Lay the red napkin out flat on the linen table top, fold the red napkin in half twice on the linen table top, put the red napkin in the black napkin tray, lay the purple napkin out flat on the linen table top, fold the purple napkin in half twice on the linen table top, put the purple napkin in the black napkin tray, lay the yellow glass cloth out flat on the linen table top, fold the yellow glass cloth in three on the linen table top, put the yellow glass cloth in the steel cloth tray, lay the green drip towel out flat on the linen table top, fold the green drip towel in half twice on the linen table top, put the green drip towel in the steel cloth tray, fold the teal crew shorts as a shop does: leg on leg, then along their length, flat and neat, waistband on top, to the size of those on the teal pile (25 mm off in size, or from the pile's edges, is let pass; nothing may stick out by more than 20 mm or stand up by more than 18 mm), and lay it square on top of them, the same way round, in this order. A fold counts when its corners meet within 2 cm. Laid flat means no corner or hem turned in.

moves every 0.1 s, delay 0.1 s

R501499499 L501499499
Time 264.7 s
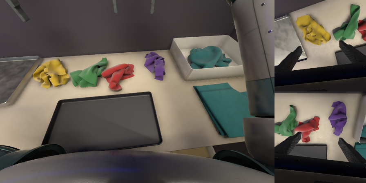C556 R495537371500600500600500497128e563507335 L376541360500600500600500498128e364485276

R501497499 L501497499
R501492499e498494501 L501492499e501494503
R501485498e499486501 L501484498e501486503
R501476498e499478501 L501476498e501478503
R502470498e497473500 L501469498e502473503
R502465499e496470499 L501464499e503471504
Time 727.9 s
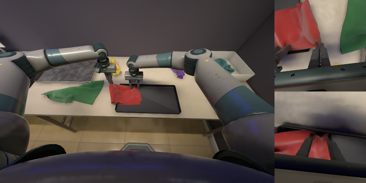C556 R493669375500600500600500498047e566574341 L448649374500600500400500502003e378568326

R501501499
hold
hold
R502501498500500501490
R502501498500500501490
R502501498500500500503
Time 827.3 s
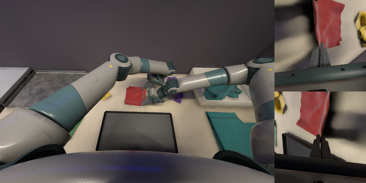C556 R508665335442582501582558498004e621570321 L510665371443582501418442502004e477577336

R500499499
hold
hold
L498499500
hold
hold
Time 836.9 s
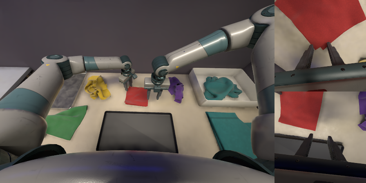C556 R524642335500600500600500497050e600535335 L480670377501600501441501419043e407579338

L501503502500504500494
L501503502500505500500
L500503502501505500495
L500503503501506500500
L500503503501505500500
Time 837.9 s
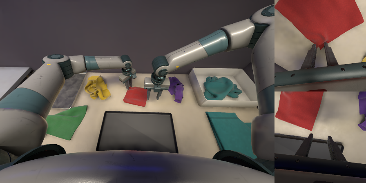C556 R524642335500600500600500497050e600535335 L481670379502600501433502426027e408579338

hold
L499503499501500500496
hold
hold
hold
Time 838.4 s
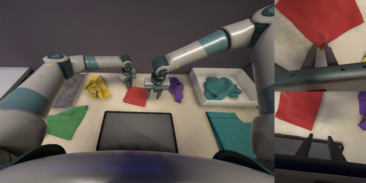C556 R524642335500600500600500497050e600535335 L481670379502600501433502426027e408579338

L499500499500500501500
L499497499
L499492499
L499486498500501500518
L500478497500507500500
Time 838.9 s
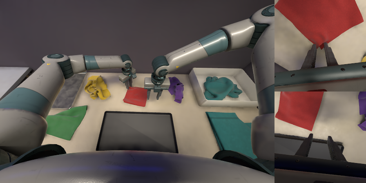C556 R524642335500600500600500497050e600535334 L481669378501600501432502426026e408579338

L502473495500515501532
L505467493500521501500e502478506
L507465491499522501508
L507467490499519501500
L506473491499515501500
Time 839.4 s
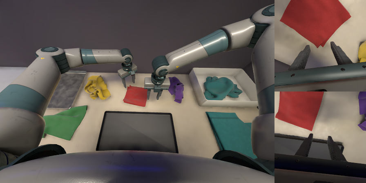C556 R524641335500600500600500497050e600535334 L483657376501600501418501443071e407571340

L504482493
hold
hold
L500499499500501500500
hold
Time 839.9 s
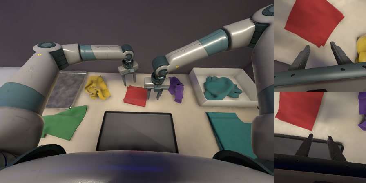C556 R524641335500600500600500497050e600535334 L484652374500600500412500452071e408567340

hold
hold
R493500498500503500503 L498500500500503500493
R484500497500508500496 L496500501500508500481
R472501496500514500500 L493501502500513500500
R464501496500518500500e464505513 L490502503500518500487
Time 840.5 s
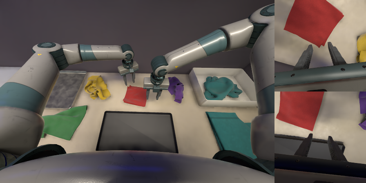C556 R522641334500600500600500494046e598535335 L483652375500600500410500456052e407567340

R460502496500521500500 L489502504500521500500
R460502496501522500496 L489503504500522500488
R463503497501522500500 L490503504500523500500
R466503497500522500500 L492503503500522500493
R470503498500522500500 L494503501500519500500
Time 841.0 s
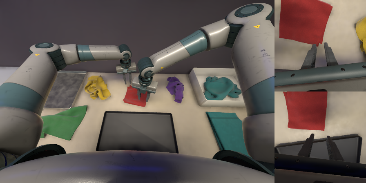C556 R507642333500600500594500466042e583538340 L480653377500600500402500483027e406567340

R473504499500523501500 L496504500500516500497
R476504499501523501500 L497504499500511500500
R478505499500523501503e479507503 L498504499
R479505500500522500500 L498504499500504500500e501500500
R480505501500522500496 L498504499500503500496
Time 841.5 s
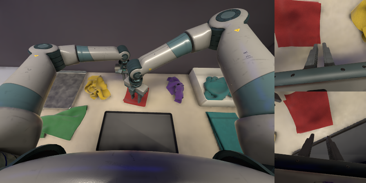C556 R496644333500600500578500437044e572541342 L478655377500600500400500504017e404568339

R480505501500522500500 L499504499
R481506501501522500500 L499505498500502500500
R482506502501523501500 L500505499500502500500
R483506503501523501500 L499505499501502500496
R484507503500523501500 L499505499501502500500
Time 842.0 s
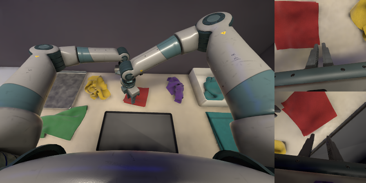C556 R488647334500600500554500416040e564544343 L477658377500600499400500508013e404568339

R485507504500522500500 L500505499500503500500
R487507505500522500500 L500506499500503500500
R488508505500522500500 L500506499
R490508506501522500500 L500507499500502500500
R491508506501522500500 L500507499500502500493
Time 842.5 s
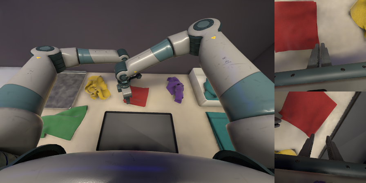C556 R482651336500600500524500403040e558549343 L477661377500600500401500511007e404570339

R493508506501522500500 L500507498500503500500
R495509506500522501500 L500507498
R497507506500519501500 L500506498500502500500
R499505505500515501500 L501505499
R500503503501509500500 L501502499
